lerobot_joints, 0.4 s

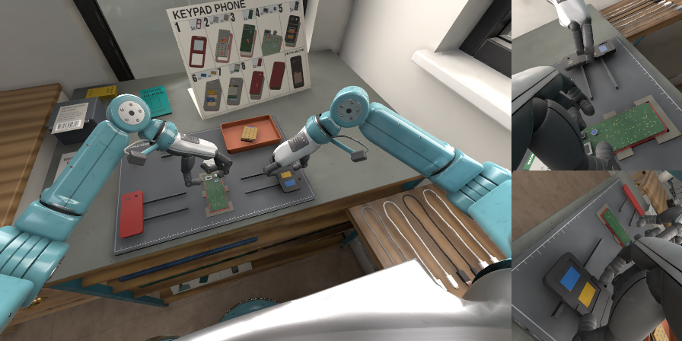R joints 38 48 -36 113 80 -74 -52, 430 -182 23, 16 1 -99, -2 100 0, 27, tips 16 19 107, 17 76 108, 6 45 63. L joints 56 14 -46 81 80 -88 -29, 444 7 36, -35 -4 -94, -11 99 0, 24, tips 16 -20 106, 16 -74 107, 6 -44 74. Torso joints 295. Base. Camera 143 -21 480, 56 -16 -81, -28 -96 0
{"right_j1.pos": 38.2, "right_j2.pos": 47.7, "right_j3.pos": -35.7, "right_j4.pos": 112.7, "right_j5.pos": 80.1, "right_j6.pos": -74.3, "right_j7.pos": -52.0, "right_grip.pos": 28, "right_thumb_x.pos": 16.3, "right_thumb_y.pos": 18.6, "right_thumb_z.pos": 107.1, "right_index_x.pos": 16.5, "right_index_y.pos": 75.7, "right_index_z.pos": 107.8, "right_middle_x.pos": 6.2, "right_middle_y.pos": 44.8, "right_middle_z.pos": 62.9, "left_j1.pos": 55.6, "left_j2.pos": 13.8, "left_j3.pos": -45.7, "left_j4.pos": 81.4, "left_j5.pos": 79.7, "left_j6.pos": -87.7, "left_j7.pos": -28.6, "left_grip.pos": 25, "left_thumb_x.pos": 16.0, "left_thumb_y.pos": -19.8, "left_thumb_z.pos": 106.0, "left_index_x.pos": 16.5, "left_index_y.pos": -73.7, "left_index_z.pos": 107.2, "left_middle_x.pos": 6.2, "left_middle_y.pos": -43.7, "left_middle_z.pos": 74.3, "t1.pos": 295.2, "forward.pos": 0.0, "left.pos": 0.0, "turn_left.pos": 0.0}

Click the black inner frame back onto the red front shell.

{"right_j1.pos": 43.8, "right_j2.pos": 40.6, "right_j3.pos": -39.8, "right_j4.pos": 114.9, "right_j5.pos": 74.8, "right_j6.pos": -77.5, "right_j7.pos": -42.5, "right_grip.pos": 12, "right_thumb_x.pos": 16.4, "right_thumb_y.pos": 29.6, "right_thumb_z.pos": 104.0, "right_index_x.pos": 18.1, "right_index_y.pos": 64.6, "right_index_z.pos": 103.7, "right_middle_x.pos": 6.2, "right_middle_y.pos": 44.8, "right_middle_z.pos": 62.8, "left_j1.pos": 47.8, "left_j2.pos": 22.8, "left_j3.pos": -40.7, "left_j4.pos": 98.8, "left_j5.pos": 67.8, "left_j6.pos": -78.5, "left_j7.pos": -1.0, "left_grip.pos": 23, "left_thumb_x.pos": 16.0, "left_thumb_y.pos": -21.4, "left_thumb_z.pos": 106.2, "left_index_x.pos": 16.5, "left_index_y.pos": -71.3, "left_index_z.pos": 107.2, "left_middle_x.pos": 6.2, "left_middle_y.pos": -43.7, "left_middle_z.pos": 72.8, "t1.pos": 295.3, "forward.pos": 0.0, "left.pos": 0.0, "turn_left.pos": 0.0}
